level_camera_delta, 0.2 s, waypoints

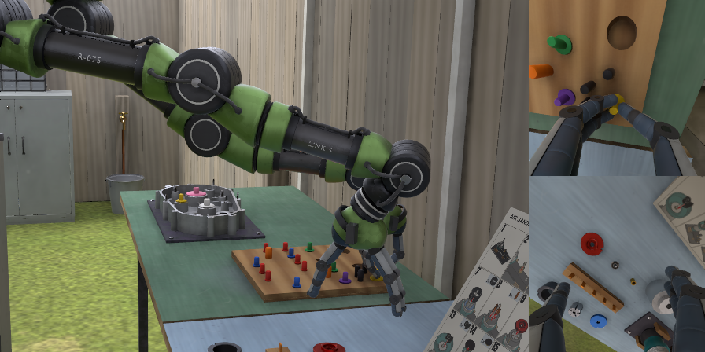R 162 434 1144, 0 100 -1, 90 0 -44, 126, tips 0 -75 146, 12 74 147, -12 74 147. L 270 527 1558, -8 100 -2, 96 8 28, 1, tips 0 9 145, 12 -7 146, -12 -10 147. Base. Camera 567, 1 20 98, 100 -3 0

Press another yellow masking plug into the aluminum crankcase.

R500500500 L500500500500500500499t500493497i500504498m500507497 B500500500
